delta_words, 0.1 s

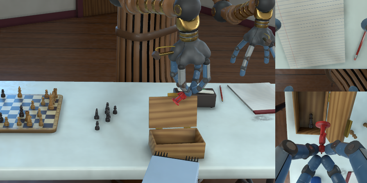R 201 593 1390, 14 99 8, 52 -14 84, 11, tips 0 -19 178, 20 2 178, 0 12 173, -12 0 174. L 542 683 1882, 0 100 0, -66 0 -76, 195, tips 0 110 179, 110 0 179, 0 -110 179, -110 0 179. Camera 811, 2 40 92, 100 -4 0

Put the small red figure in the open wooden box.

R left 29 down 46 near 25 tipnear 3 cw 4 tipleft 7 close 11t500506497i492494496m499499499r501501499 L right 0 tipaway 0
